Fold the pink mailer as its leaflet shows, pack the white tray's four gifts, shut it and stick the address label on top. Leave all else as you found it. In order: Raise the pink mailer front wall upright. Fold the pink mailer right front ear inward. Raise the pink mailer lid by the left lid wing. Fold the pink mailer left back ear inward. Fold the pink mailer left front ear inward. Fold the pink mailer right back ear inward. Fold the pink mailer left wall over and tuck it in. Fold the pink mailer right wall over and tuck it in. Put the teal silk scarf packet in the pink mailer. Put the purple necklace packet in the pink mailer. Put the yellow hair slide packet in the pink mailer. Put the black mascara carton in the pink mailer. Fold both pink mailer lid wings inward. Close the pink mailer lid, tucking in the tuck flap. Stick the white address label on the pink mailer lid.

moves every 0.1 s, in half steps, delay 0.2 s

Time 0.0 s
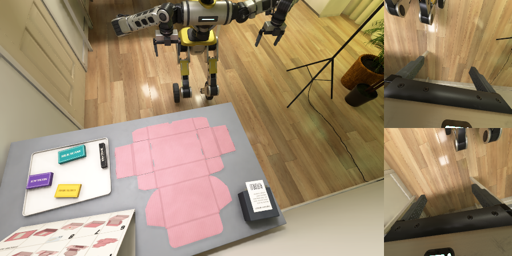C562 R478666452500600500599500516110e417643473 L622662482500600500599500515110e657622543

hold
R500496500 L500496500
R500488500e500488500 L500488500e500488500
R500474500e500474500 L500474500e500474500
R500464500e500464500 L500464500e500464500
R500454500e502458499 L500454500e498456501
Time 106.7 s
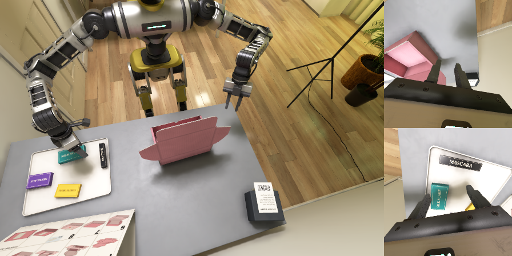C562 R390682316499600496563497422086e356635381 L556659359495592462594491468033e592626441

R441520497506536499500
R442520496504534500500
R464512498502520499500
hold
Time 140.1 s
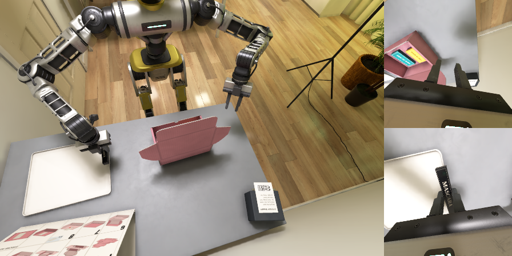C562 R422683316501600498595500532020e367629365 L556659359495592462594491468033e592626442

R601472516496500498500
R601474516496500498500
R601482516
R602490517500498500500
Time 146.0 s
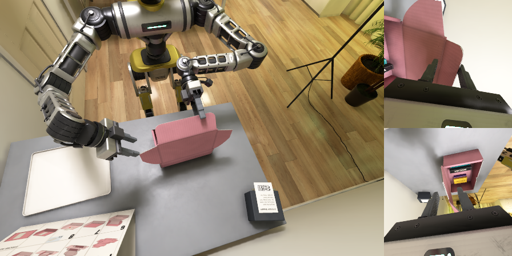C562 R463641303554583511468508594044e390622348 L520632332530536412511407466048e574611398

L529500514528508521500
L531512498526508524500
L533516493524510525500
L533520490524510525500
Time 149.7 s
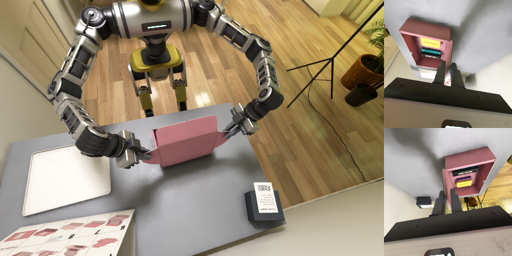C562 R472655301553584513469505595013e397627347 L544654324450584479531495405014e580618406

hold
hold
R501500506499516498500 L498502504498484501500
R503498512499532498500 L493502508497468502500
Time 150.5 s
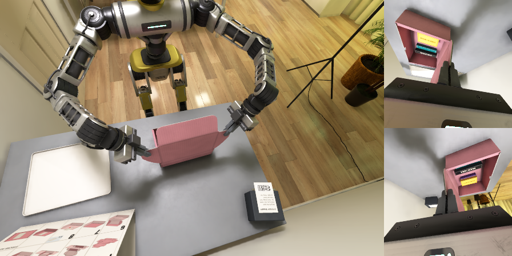C562 R472655304555583499492507599002e389631351 L543655326456583467552493415002e585620414

R505500516500538496500 L488502511498464504500
R504500514500536496500 L488502511498464504500
R504500514500536496500 L487502510498462504500
R505500513499536494500 L486502508496462505500
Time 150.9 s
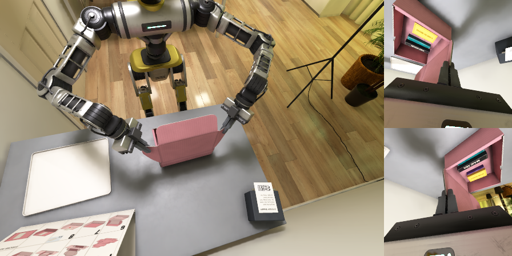C562 R472655307555582482521508598002e383632354 L542655328465581453573493433002e588620421

R507502512499538494500 L486502508495464503500
R509500511499538494500 L486502508495464503500e502498503
R508500514499536494500 L485504506496464505500
R508500514499536494500 L485504506495466503500
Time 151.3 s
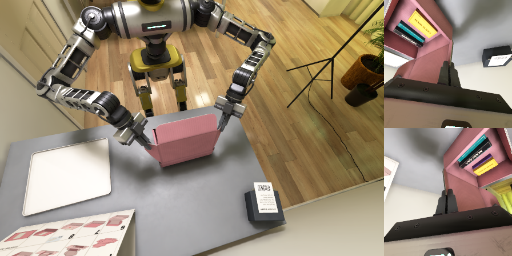C562 R473655310550579466548508587002e382634355 L539655330479579443590492457002e589620423

R508502514498536492500 L486504508495466503500
R509502516498536492500 L486504508493464504500
R506502515498536492500 L487504505493464504500
R508502514498534492500 L487504505493464504500
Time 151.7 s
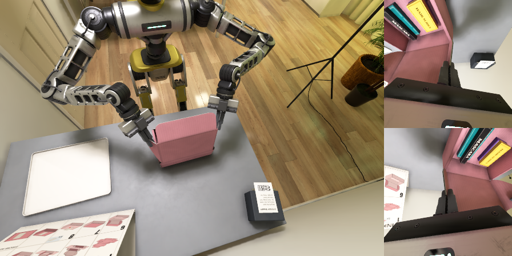C562 R474656313542576451571507570002e385637356 L537656332494576436598493483002e587623421

R509502511497534490500 L489504504491464505500
R509504511497536490500 L488504503491466505500
R508504509496536489500 L488504503491466505500
R510504510496534489500 L487504505489464504500
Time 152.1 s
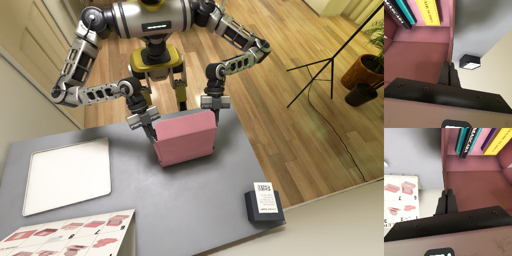C562 R476656315531572438587504548002e392643355 L534656333510572432599497512002e583628415

R509504511496534489500 L487506505489464504500
R505506513494532490500 L488508507489468504500
R499516522484518488500 L488520519478482499500e486524499
R490526531471504489500 L488530532470496492500e502528524
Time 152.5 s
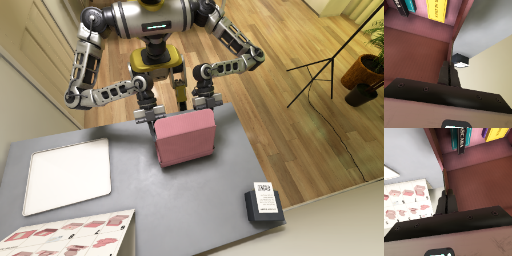C562 R477657318518567428597498523002e401648356 L531657334527568432592502538002e576633408

R487534538466498489500 L488536539466502489500e505536536
R488538535469498490500 L489540537468502488500e502538536
R488548532472496491500 L493550532470504487500e500536537
R489556529471492494500 L494560529472508488500e499536538
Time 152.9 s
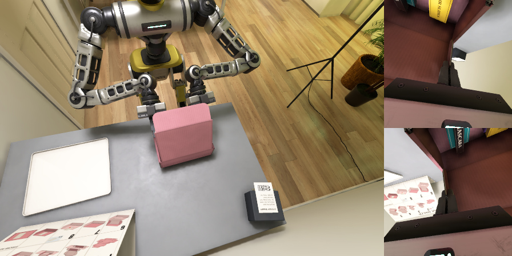C562 R476663324521546414598494520002e393654364 L528662341533547418591507541002e576640415

R487566526470490496500e466516533 L496572525475508484500e497536534
R488568519474490499500e474512527 L499574522481508483500e493532527
R493548511487494501500 L500554512493506488500e496516516
R496522505
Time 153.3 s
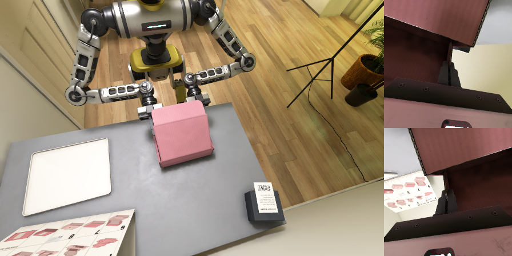C562 R473674330527520406596496527003e387658371 L527673347533519407594506534003e575648422

L500514500507500500500
hold
hold
R500500500500500500500 L500500500500500500500
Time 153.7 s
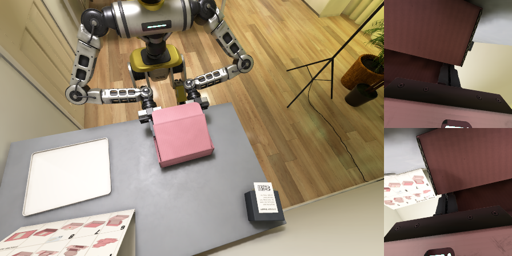C562 R473677331529515405596498529002e386658372 L527677348531514406595504532002e575649423

hold
hold
hold
hold
R499500498500500500515 L501500497500500500515
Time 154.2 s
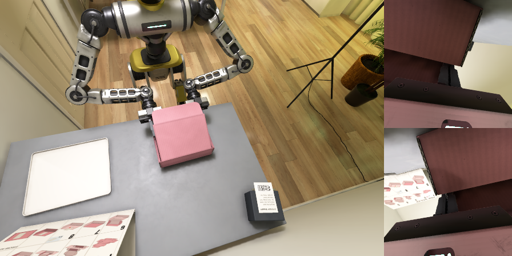C562 R473677331529515405596498529002e386658372 L526677348531514406595504532002e575649423

R499500498500500500509 L501500497500500500509
L500502500
hold
R500498504502500499500 L499500505504500500500
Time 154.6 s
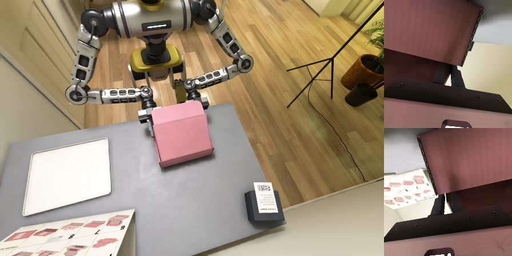C562 R472677331528515405596498528011e386658372 L527677348531514406595504532011e575649423

R495492519510498501500 L496496516512500500500
R490484531514498504505 L495488528513500502505
R487476533514500504500 L494478534514500504500
R486472531516502504509 L495472535517500506506
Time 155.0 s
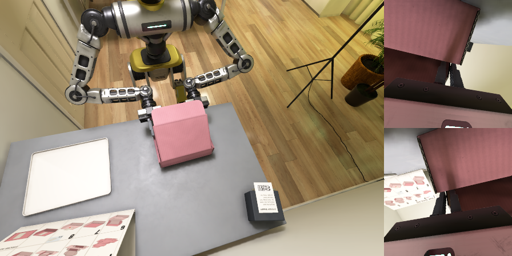C562 R472676334529520406596497529011e385658373 L526676350531519407595503532011e576648424

R483468531523500508500 L496464537523500508500e514480501
R484470528523500508500 L498466533522500506500e514478496
R490482515512500505500 L498480517511500503500
R498494504503500501500 L500496504504500502500
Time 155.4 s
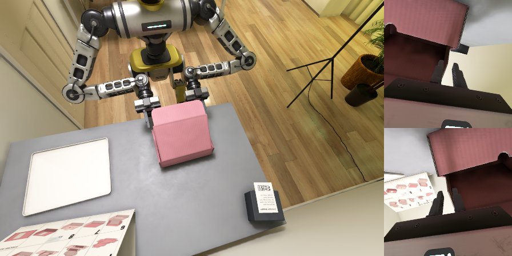C562 R468669341528534410596497529022e383656372 L525669358530534411595503532022e579644425

R499500498
hold
R492498491504500500493 L510500501501504497503
R466490464518498503500e458452483 L542504508508514491500
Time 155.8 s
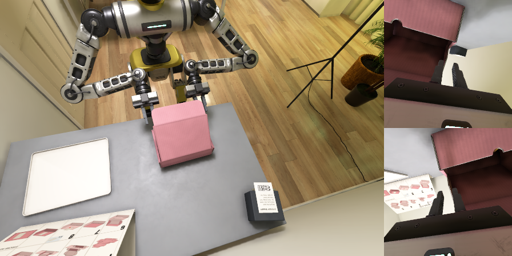C562 R467668342528538412596497529022e383656372 L525668360529538412595503532022e579644425

R444482440528496505492e430418478 L572506514515522487503
R443480433531496505500e428410484 L579504512519526485500
R451482436534496506491 L574500508519528485504
R466484437535498505500 L562494504519528485500
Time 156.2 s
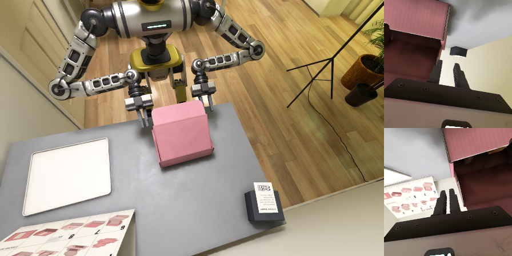C562 R459665333528551419595495530008e371641369 L536669362522543412598493521028e591629440

R484486440534498503500 L551488496519528485503
R510488441534496503500 L537478488520528482500
R534492443534496503500 L525468479520526482503
R556498445536496502500 L509460472519526485500
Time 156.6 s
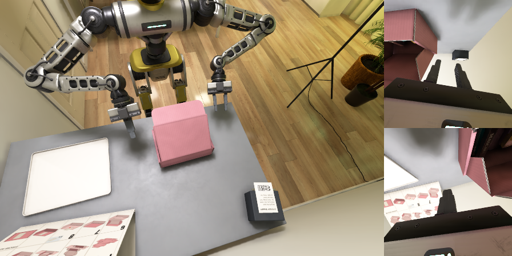C562 R453662318527571435595491530000e369631364 L549667362509554416598480498035e595614455

R571502450535494501500 L497454467519526485503
R580508459532494500500 L484450463521526484500
R586514464531494501500 L470448460522526483503
R589522474532494500500 L457446458522526483500
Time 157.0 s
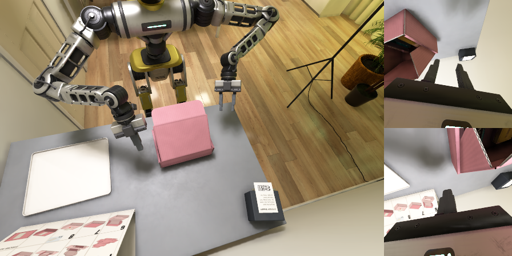C562 R467661307528586457594484531000e387632352 L550657355501565424592469475041e595609450

R588528481532494500500 L448448458521524484503
R585536488531494498500 L443450461521524484500
R579542494531494498500 L441456465522524483503e470452404
R567552501531492498500 L436462470522524483500e459448406
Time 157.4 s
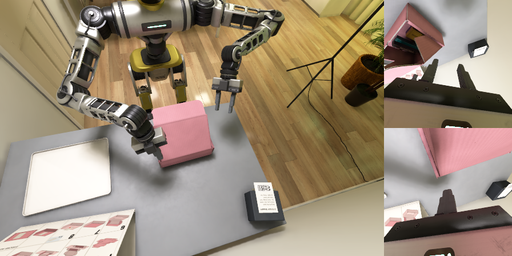C562 R486666301530594481592477530000e411631346 L540645346496576436580464453047e593603430

R555558508531492498500 L438470476521524484503
R544556512529494497500 L441480486520522486500
R537548511524494498500 L448488493518518487503
R524534509518496499500 L448496498518518487500
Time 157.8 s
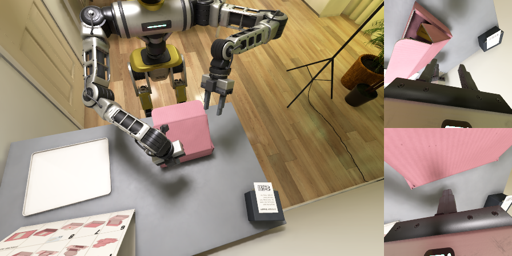C562 R501678302532595507590468529000e432630347 L527637340496587450565464433053e583594411

R509516504 L444504502520522486503
L442510508522524485500
L442518512523524484503
L444524519523524484500
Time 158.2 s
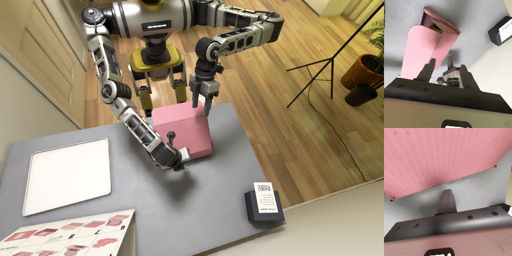C562 R505683304532593518589464528000e441627349 L514637340499594465549470418059e573590399

L445528525523524484500e443494457
L458522519517516490500e458494471
L482508508507506496500
hold
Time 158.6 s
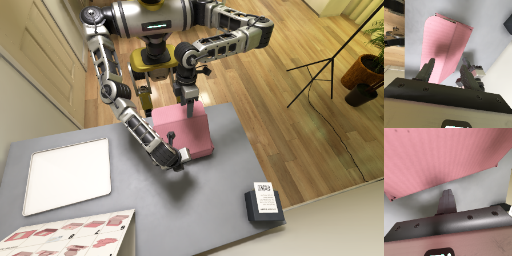C562 R505683304532593518589464528000e440628349 L502642344505598481531481407062e561589389

hold
L500504500
R498502504 L498522501
R497504506 L498542504
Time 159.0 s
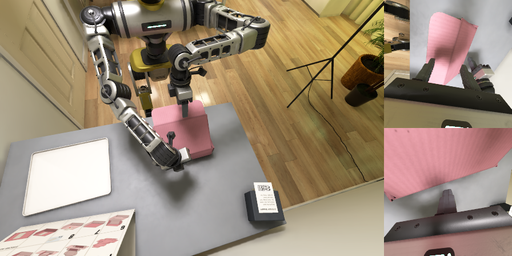C562 R505683304532593517589464528000e440628349 L501643345506598483530482406062e561589389

R496506509 L495550507
R499506510 L495550512
R496508509 L495550512498502501500
R496506509 L498550508495500499503
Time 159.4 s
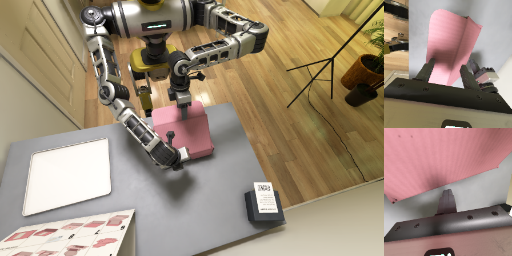C562 R505684306532593517589464528000e438630349 L500652346506598483530482406062e561594388

R498506508 L499548503485500495500
R500506507 L501542497475500493490
R500506507 L502534496469500490500
L501526495466500489495e493500495
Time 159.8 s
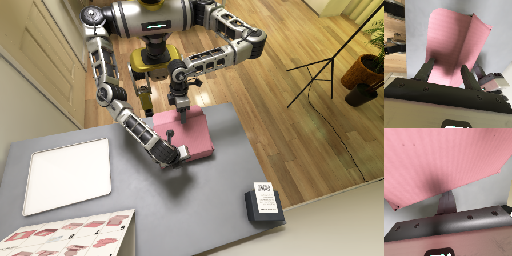C562 R504686307532593517589464527000e435632349 L500662348508597475529474408065e562599388

L502520492463500489500
L503512489463498489494
L503508489463498489500
L503506489463500489493
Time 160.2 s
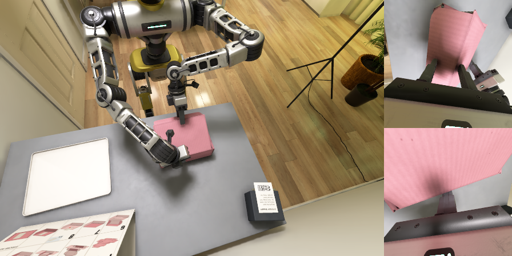C562 R504686307532593517589464527000e435633349 L500667347515587452525450417047e559600386

L505504488465500488500
L505506488466500489500
L503512494473498493500
L500520500480498493500
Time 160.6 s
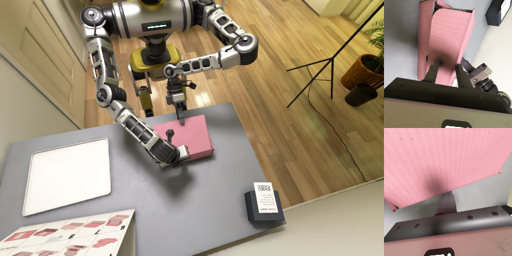C562 R504686307532593517589464527000e435633349 L500669346521570432520428433040e555603384

L499522503484500493500
L499520505488500495504
L499516505505498501500
L500510504525498507500e517484506
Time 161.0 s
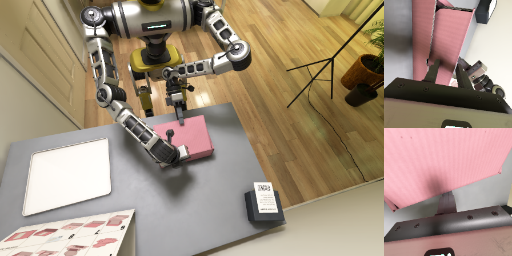C562 R504686307532593517589464527000e435633349 L500673347524558422517419444041e550608382

L500508507534500511500
L499510510537500511505
L499510510536500510500
L499510510534500511500
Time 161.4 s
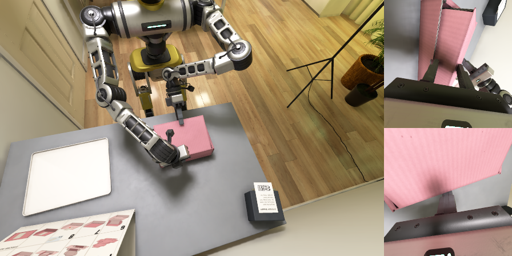C562 R504686308532593517589464527000e435633349 L499675348521572434522431431049e555606384

L497512511535500512500
L498512508537500511504
L496516509536500510500
L498518508534500511500
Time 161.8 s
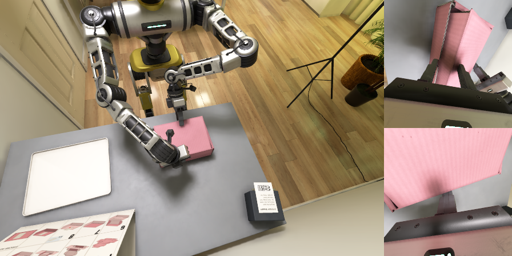C562 R504686308532593517589464527000e435633349 L499677351514589456526454415053e559605386

L497520506532500512500
L497522506528500509500e500510500
L499524505520500507500
L502522503511500503500
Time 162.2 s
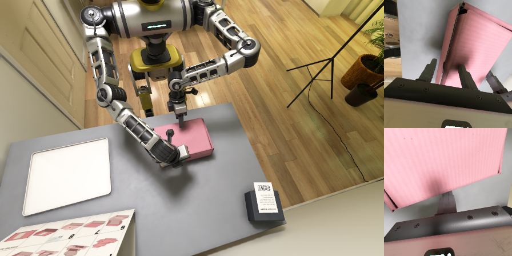C562 R504686308532593517589464527000e435633349 L498680352506598479529478407053e560607387

L501514502
hold
hold
R502474492 L512478500497500499500
